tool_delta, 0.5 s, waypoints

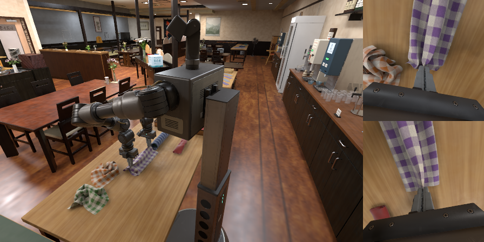R -239 771 1129, 0 100 0, -93 0 37, 2. L -323 772 913, 1 100 0, 93 -1 -36, 2. Base. Camera 841, 0 45 89, 100 0 0

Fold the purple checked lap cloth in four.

R501527541500500500498 L500472533500500500498 B500500500
